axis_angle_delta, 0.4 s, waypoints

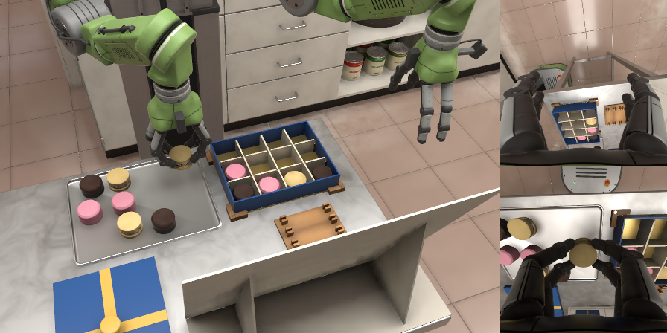R 375 -46 964, 0 -1 -100, -5 100 -1, 21, tips 19 -19 145, 18 18 145, -18 20 145, -18 -21 145. L 448 400 1035, 0 0 -100, 99 -13 0, 126, tips 19 73 147, 18 -74 146, -18 -74 146, -18 74 146. Base. Camera 1014 -100 1630, -64 19 -75, 28 96 1

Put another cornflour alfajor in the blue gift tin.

right position: 2.4 10.8 -0.3; rotation: 0.42 -0.57 0.70 0.7; gripper: 0.6; thumb: -0.1 1.2 -0.5; index: 0.0 -1.8 -0.8; middle: 0.0 -1.9 -0.8; ring: 0.0 2.0 -0.8
left position: 0.0 0.1 0.0; rotation: -0.97 0.22 0.04 0.1; index: 0.0 0.0 0.0; middle: 0.0 0.0 0.0; ring: 0.0 0.0 0.0
base: 0.0 0.0 0.0
